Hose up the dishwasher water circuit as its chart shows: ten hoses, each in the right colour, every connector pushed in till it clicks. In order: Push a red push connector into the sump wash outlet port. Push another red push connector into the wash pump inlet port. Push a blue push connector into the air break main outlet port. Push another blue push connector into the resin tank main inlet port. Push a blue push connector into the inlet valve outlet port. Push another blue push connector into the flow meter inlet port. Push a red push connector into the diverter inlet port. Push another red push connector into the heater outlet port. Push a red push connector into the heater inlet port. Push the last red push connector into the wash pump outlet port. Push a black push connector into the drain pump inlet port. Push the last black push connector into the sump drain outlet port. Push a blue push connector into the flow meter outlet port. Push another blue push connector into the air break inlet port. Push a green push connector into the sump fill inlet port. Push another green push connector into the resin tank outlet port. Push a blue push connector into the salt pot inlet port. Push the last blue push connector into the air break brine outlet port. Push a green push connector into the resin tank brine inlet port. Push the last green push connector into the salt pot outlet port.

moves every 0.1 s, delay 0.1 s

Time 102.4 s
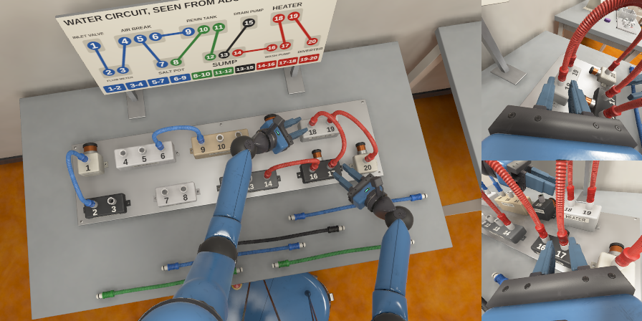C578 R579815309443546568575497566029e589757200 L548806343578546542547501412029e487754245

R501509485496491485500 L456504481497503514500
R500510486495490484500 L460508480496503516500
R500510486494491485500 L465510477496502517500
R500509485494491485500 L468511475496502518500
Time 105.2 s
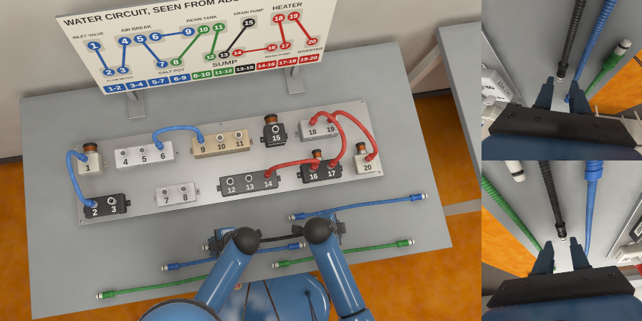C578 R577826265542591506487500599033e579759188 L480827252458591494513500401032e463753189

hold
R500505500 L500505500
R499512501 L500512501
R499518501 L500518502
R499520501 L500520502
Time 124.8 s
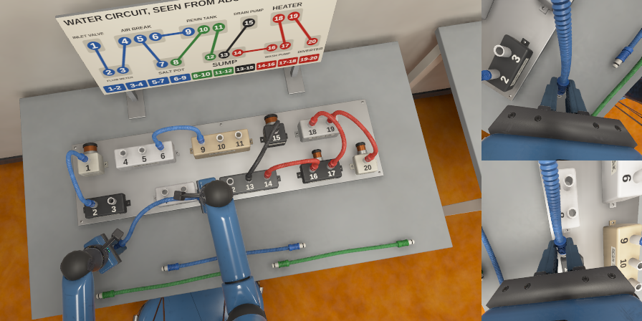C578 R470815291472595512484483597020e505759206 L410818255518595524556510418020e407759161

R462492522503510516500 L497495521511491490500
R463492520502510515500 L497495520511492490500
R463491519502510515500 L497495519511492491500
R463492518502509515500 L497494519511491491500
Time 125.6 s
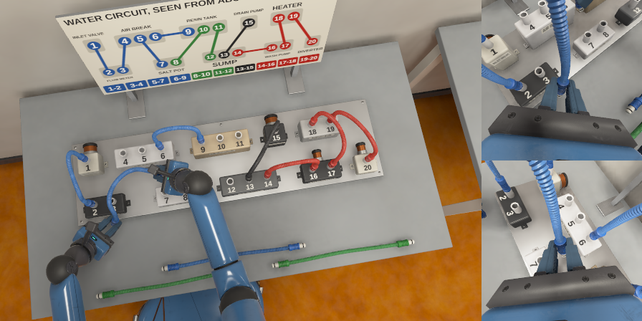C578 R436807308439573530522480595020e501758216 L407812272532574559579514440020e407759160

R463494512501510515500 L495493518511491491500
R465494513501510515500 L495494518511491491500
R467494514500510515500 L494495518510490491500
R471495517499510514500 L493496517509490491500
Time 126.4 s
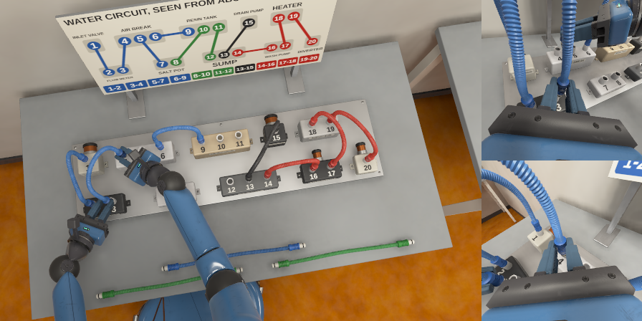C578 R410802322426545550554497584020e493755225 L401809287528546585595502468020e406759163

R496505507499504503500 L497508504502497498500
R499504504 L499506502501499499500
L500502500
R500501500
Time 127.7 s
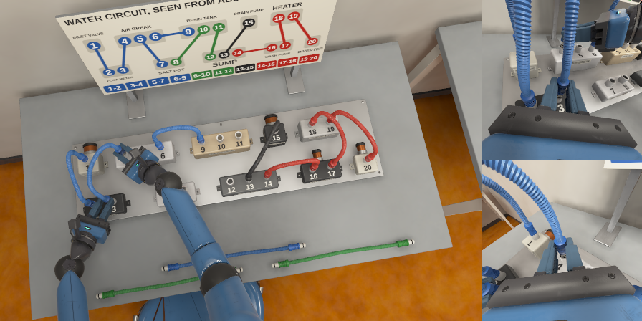C578 R408807325427543553559500581020e489753230 L400814288525543587596500472020e405759166

R500514500 L501514500
R499516501 L501515501
R499515501 L501514502
R498515502 L501515502498500500500
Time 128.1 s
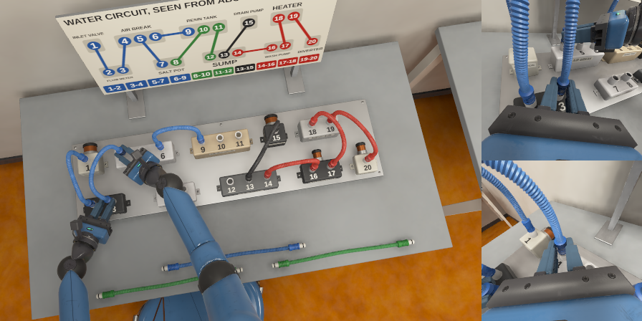C578 R408810325426541554559500581020e488752232 L400817288525541588596500472020e404758168

R498515502 L501514502
R499508501 L501508501
R500504501 L501505501
R500502500 L501502500
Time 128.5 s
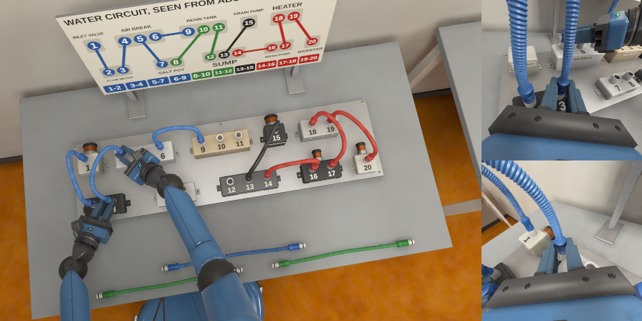C578 R408811325426541554559500581020e488752233 L400818288525541588596500473020e404758169

R500500500 L501500500
R500499500 L501499500
hold
hold
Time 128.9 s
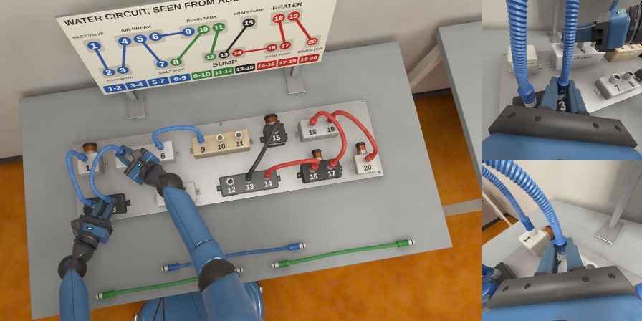C578 R408811325427543553558500581020e488752231 L400818288525543587596500472020e405759168

R500499500500500500510 L500499499500500500510
R500499500500500501509 L500499499501500500509
hold
R500499500501500500500 L501501499
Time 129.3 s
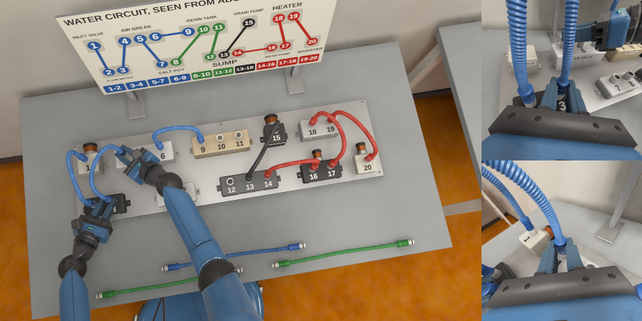C578 R408811325427543553558501581020e488752232 L400818289525543587596500473027e405759168

R502501498 L500501497
R509498493 L497497490
R518494487 L495493481499501500500
R525494478500497496500 L497495475497504504500
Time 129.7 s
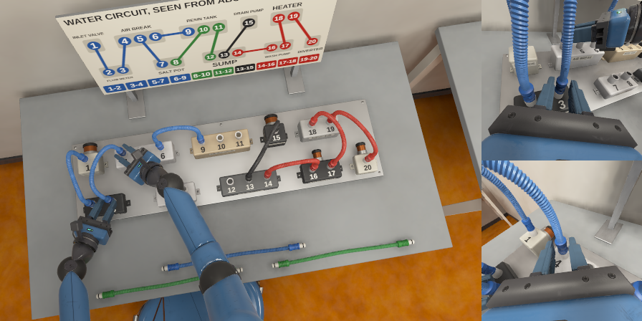C578 R410810324427542553558500581029e490753229 L399817287525542587596500472029e405759166

R528497470500494492500 L500499472496507508500
R528503468500493489500 L502505474494509511500
R526509469499493486500 L503509477492510512500
R524512471498492485500 L502511478491510513500
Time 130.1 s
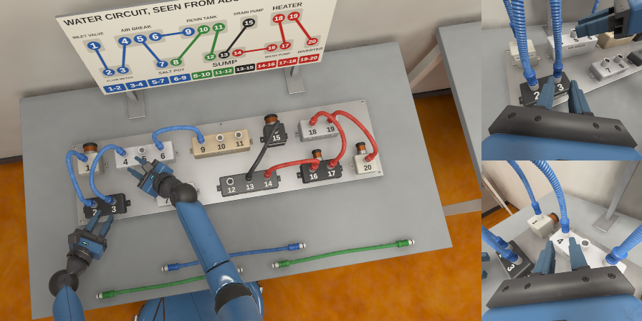C578 R421808312428550548552494585029e499758216 L399816275528551582593508463029e408759157

R524513471498492485500 L501511479490510513500
R525512470498493484500 L501511479489510513500
R525511469497494484500 L502509478489509512500
R525510468497494484500 L502508477489509512500
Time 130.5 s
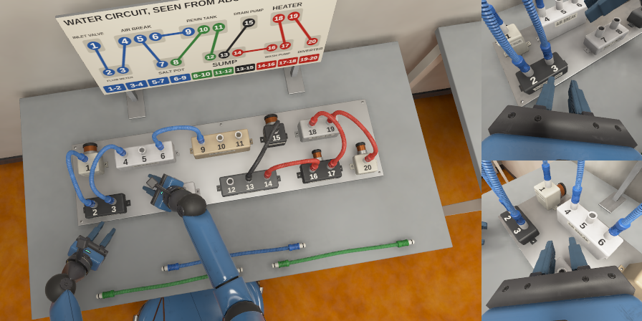C578 R432813299437568539540486590029e504759206 L399820266528567569583519448029e409759153

R526510468496494483500 L501508477489509512500
R526510468496494483500 L501508478488509512500
R526510468496495483504 L501508478488509512504
R526511468496495483500 L501507478488508512500
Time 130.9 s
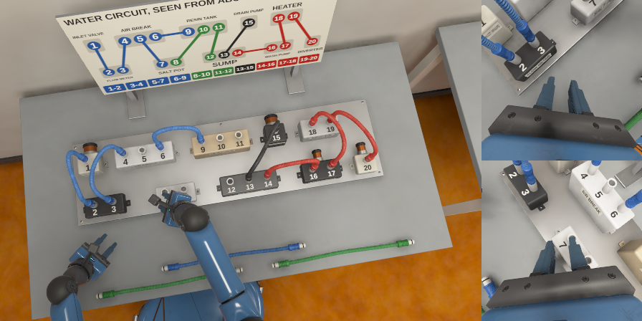C578 R444817285453583530528482594029e508759197 L400823255522582552571523434029e410758150

R526510468496494483500 L501506477489508513500
R526510468496494483500 L500506477489508513500
R527510468496495483500 L500505477488508512500
R528509468496495483500 L500505477488508512500
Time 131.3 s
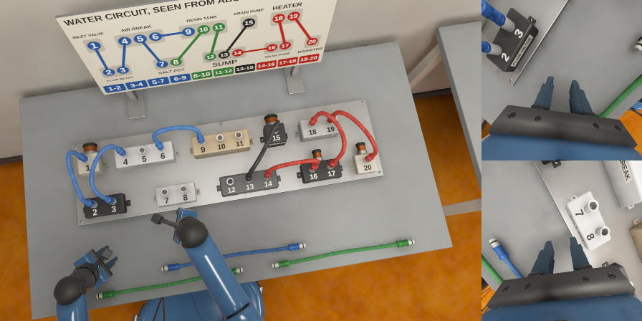C578 R455821271474594522516482597033e513758190 L400825245510593535557524422033e409758147

R528508470496494483500 L499505477489509513500
R529508470496494483500 L498504477488508513500
R529507469496495484500 L498503477488508513500
R530506470496495484500 L498502477489508513500
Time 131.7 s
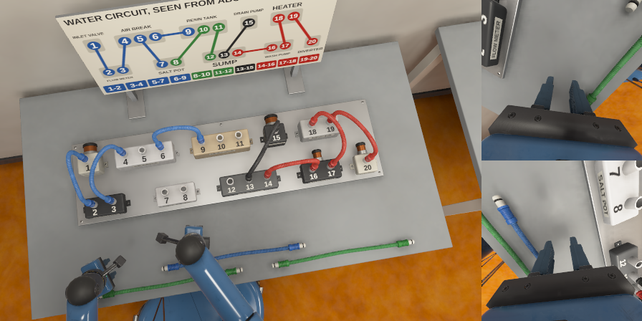C578 R468824257498599515503485599033e519756186 L400827235494598518543519411033e408758146

R531506470495494483500 L499502476489508513500
R531505470495494483500 L499501476488508513500
R531504470496495484500 L498500476489507513500
R529503474497495486500 L498500479490507511500
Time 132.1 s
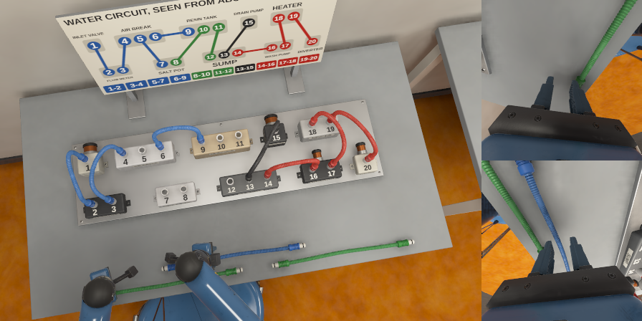C578 R481826243521597510492492599033e525755183 L399827225476597503528510405033e405758144

R525502478497496488500 L499500481491506510500
R519501484497497490500 L499500486493504508500
R513501490498497493500 L499500490496503505500
R507501495 L499500495498502502500
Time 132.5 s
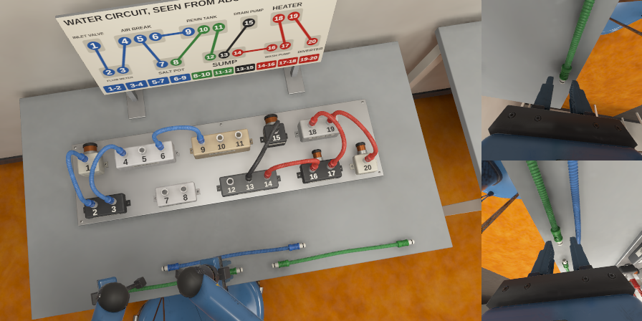C578 R492826233538592507484499599033e532753183 L398827217461592494519501402033e403757144

hold
hold
hold
hold
R500501500500500499500
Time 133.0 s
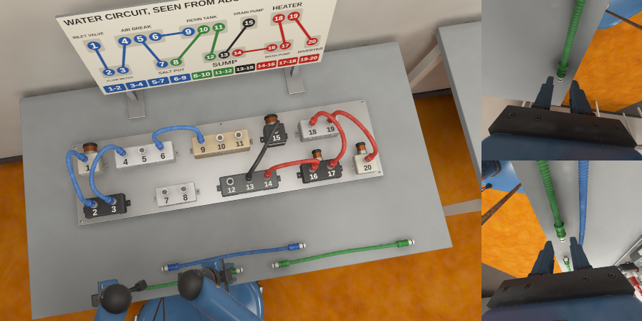C578 R494826232541591507483500599033e533753183 L398826215459591493517500401033e403757143

R499502500
R499502500500500500500
hold
hold
R499508500 L500509501500500501500
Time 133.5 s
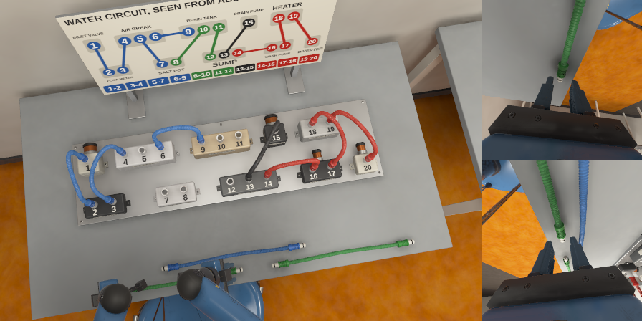C578 R494827232541591507483500599033e532753183 L398826215459591493517500401033e403757143

R499516500 L500517502
R500520500 L500520501499500501500
R500520500 L500520501
R499517500 L500517501
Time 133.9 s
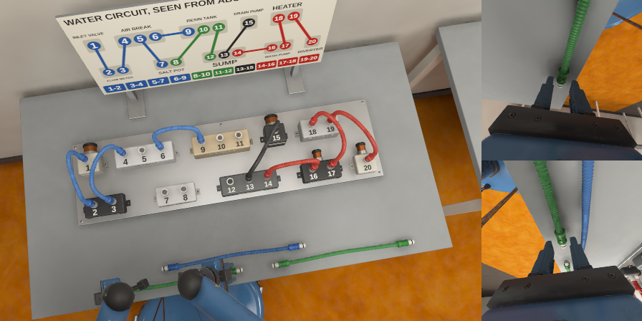C578 R494832232541591507483500599033e531753184 L398832216458590492517500401033e403758146

R500512500 L500512500
R500506500 L500507499
R500502500500501500500 L500503499
hold
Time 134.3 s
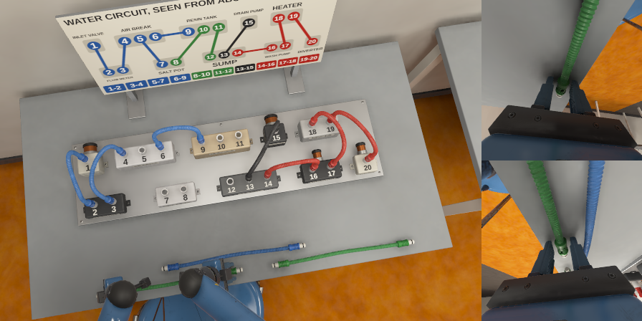C578 R494837232541591507483500599033e530754185 L398837216458590492517499401033e404758147

R500501500500500500467 L500501500500500500467
L500501500
hold
hold
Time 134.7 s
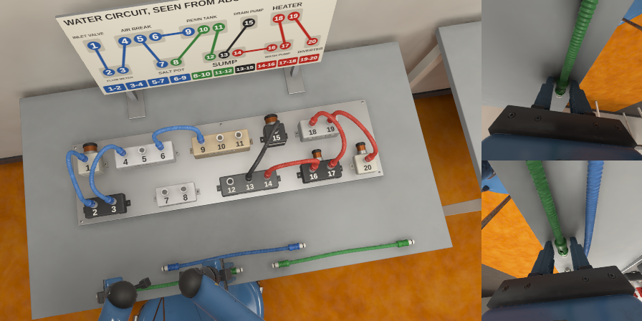C578 R494837232542591507483500599029e530754185 L398837216458590492517499401033e404758147

hold
hold
hold
hold
R500490500499500503500 L501489500501500497500
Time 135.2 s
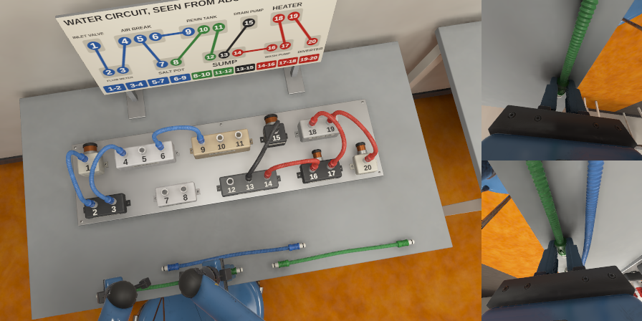C578 R494837232541591507483500599020e530754185 L398837216458590492517499401020e404758147

R499478500499500506500 L501478501501500494500
R498474499499500509500 L501474500501500491500
R498476498498500511500 L502476500502500489500
R498484499498500509500 L502484500502500490500
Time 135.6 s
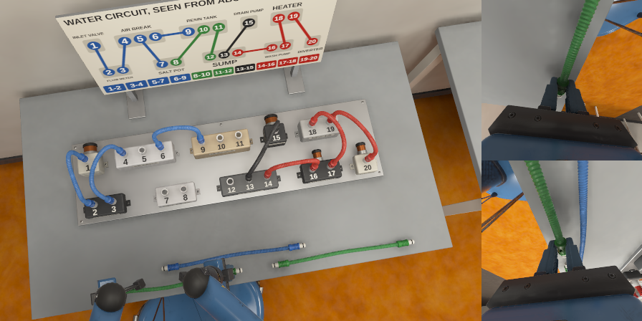C578 R493828232531595505483500599020e533752180 L398828216468594494517499401020e404757143

R498492500499500507500 L502492500501500493500
L501498500
R500500501 L500500501500500499500
L500501501
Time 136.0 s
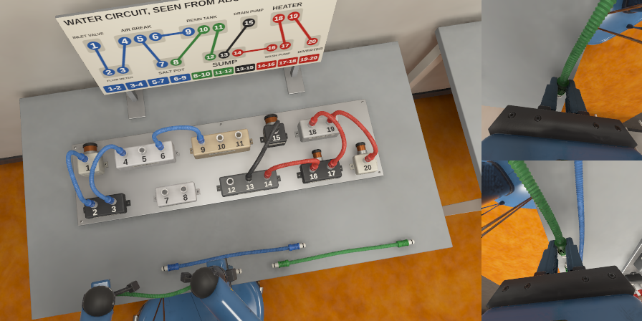C578 R492824232523597504483500599020e533750174 L399824216476597495517499401020e405757140

hold
hold
B501497497
B503487488
B505473477
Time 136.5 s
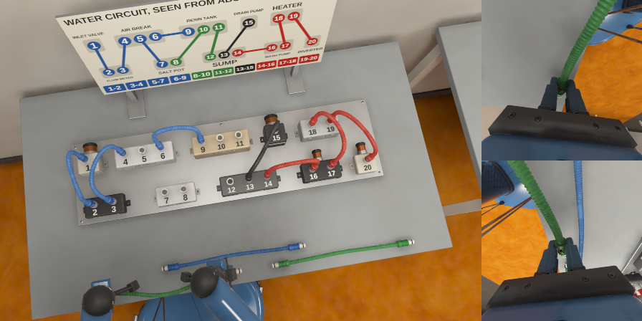C578 R493824232523597504484500599020e534750174 L399824217476597496516500401020e405757141

B507461466
B508452458
B509447454
R502502500500500501500 B509447455
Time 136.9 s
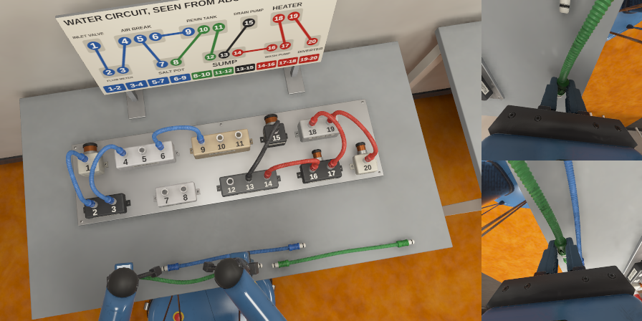C578 R512824238524597502493500600020e548750176 L418824231476597498507500400020e417757155

B508453458
B507462465
B505473476
B503487488
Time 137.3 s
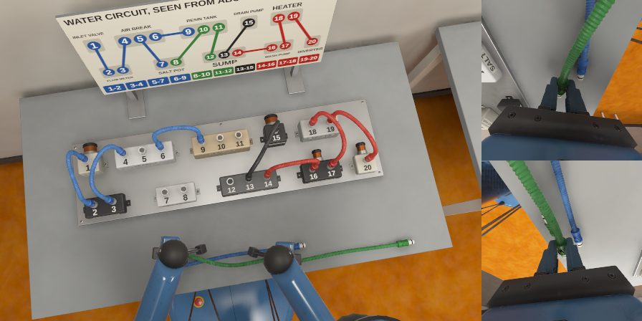C578 R541824243523597499506500600020e567750176 L446824248475597501494499400020e434757172

hold
hold
hold
hold
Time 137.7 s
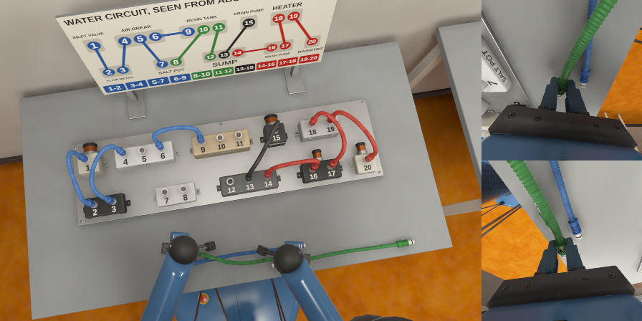C578 R544824243523597498508500600020e570750176 L450824250476597501492499400020e437757175

hold
R498503505501502503500 L506500508502498497500
R492503510502503506500 L509499516503496493500
R487502514503505509500 L511497523505494490500
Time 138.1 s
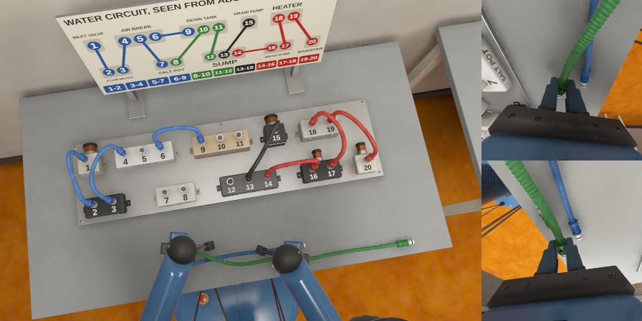C578 R544824243522598499509499600020e569750176 L451824251478597502493501400020e437757175

R484502517504506511500 L514496528507493488500
R482502518505506513500 L517495532507492486500
R481501518506506514500 L519494535507492485500
R481500519507506514500 L521493536508492485500
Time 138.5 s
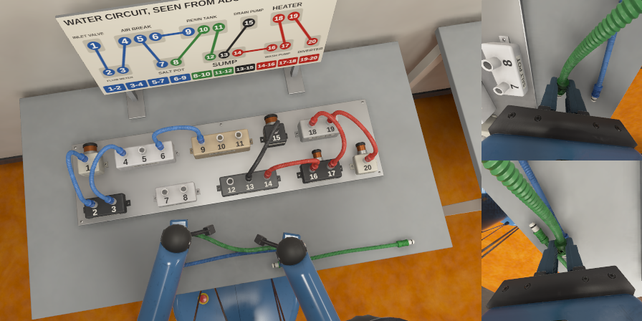C578 R537825250506600503518496598020e564751176 L457822263495599509504509401020e440758180

R480500521508506515500 L522493536508492485500
R479499522508506515500 L523493535508493484500
R478497522508506514500 L522493535507493484500
R477495521508506515500 L523492535507493484500
